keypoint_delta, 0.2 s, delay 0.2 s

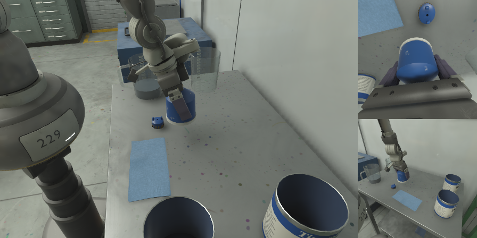R 3 367 534, 35 94 4, -10 0 99, 82. Camera 465, -2 61 79, 100 3 0

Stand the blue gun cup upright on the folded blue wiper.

R441508409497500512500500487
